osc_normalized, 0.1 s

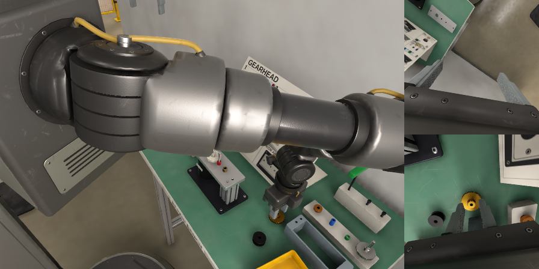R 387 -417 855, 0 0 -100, 91 -40 0, 30. L 582 188 1256, 0 0 -100, 0 100 0, 110. Base. Camera -92 -473 1554, 61 41 -68, 55 -83 0

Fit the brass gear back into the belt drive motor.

[-0.004, 0.003, -0.018, 0.000, 0.000, 0.000, 0.46, 0.000, 0.000, 0.000, 0.000, 0.000, 0.000, -1.00, 0.000, 0.000, 0.000]
